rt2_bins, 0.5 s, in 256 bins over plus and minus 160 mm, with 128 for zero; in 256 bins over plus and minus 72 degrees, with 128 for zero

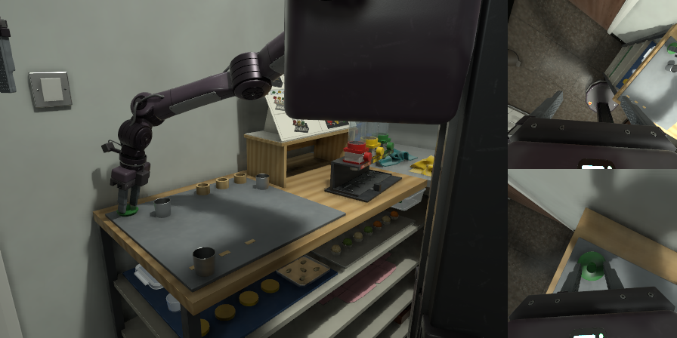R 668 -228 35, 25 1 -97, 5 -100 0, 40. L 519 203 387, 0 0 -100, 0 -100 0, 110. Base. Camera 27 487 411, 33 -90 -30, -94 -34 -1

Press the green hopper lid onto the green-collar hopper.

0 128 128 128 128 128 128 235 128 128 128 128 128 128 0 128 128 128
